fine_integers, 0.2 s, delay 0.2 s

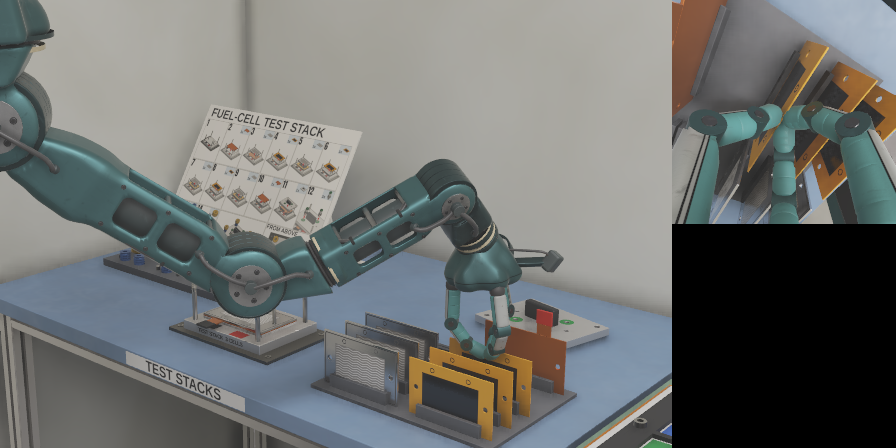R 646 -191 79, 5 -9 -99, -95 -32 -2, 1, tips 0 -11 149, 7 4 148, -6 4 148. Base. Camera -216 -1256 641, 49 83 -27, 86 -51 0
64643,-19138,7914,25159,-18021,1515,71,0,-1075,14940,674,389,14812,-644,371,14810,0,0,0

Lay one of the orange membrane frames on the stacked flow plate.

64612,-19120,7891,25156,-18031,1527,1195,0,-1720,15299,934,510,15277,-1406,865,15272,5,-1,1
